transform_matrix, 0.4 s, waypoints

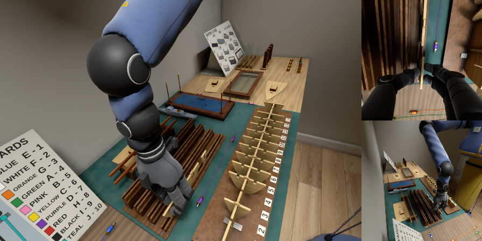R 726 133 68, -10 2 -99, -97 20 10, 6, tips 0 -15 176, 15 13 178, -15 14 178. Base. Camera 571 337 509, 34 -73 -59, -93 -34 -12
matrix: -0.200 -0.975 -0.098 0.726 -0.980 0.198 0.024 0.133 -0.004 0.101 -0.995 0.068; gripper: 0.006; thumb: 0.000 -0.015 0.176; index: 0.015 0.013 0.178; middle: -0.015 0.014 0.178
base: 0.000 0.000 0.000

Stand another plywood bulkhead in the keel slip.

matrix: -0.200 -0.975 -0.098 0.726 -0.980 0.199 0.024 0.133 -0.004 0.101 -0.995 0.078; gripper: 0.000; thumb: 0.000 -0.004 0.173; index: 0.015 0.003 0.175; middle: -0.015 0.005 0.175
base: 0.000 0.000 -0.001
